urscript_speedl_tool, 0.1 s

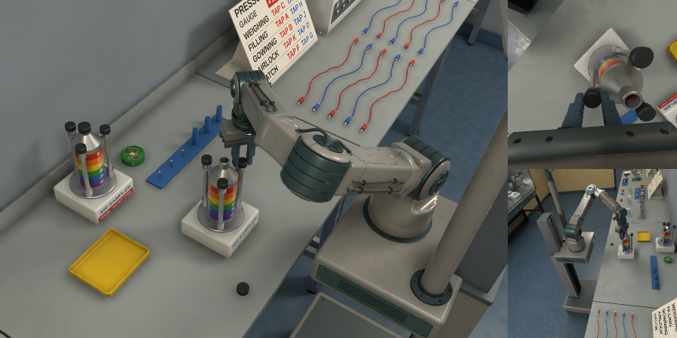R 54 1011 1027, 0 100 0, -94 0 -34, 25. Base. Camera 1249, 6 71 70, 100 -8 0

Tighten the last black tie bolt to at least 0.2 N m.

speedl(in_tool([0.001, 0.001, -0.006, 0.00, 0.00, 0.00]), a=5)
rq_move(220)
set_base([0.000, 0.000, 0.00])
